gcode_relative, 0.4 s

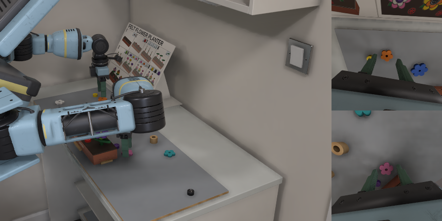R 499 -139 31, 0 0 -100, -71 -71 0, 52. L 673 285 50, 0 0 -100, -35 -94 0, 54. Base. Camera -214 -1161 784, 59 68 -44, 76 -65 1

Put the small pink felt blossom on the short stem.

T1 G91 G1 X-0.1 Y-0.1 Z-7.4 A0.0 B0.0 C0.0 S50.5
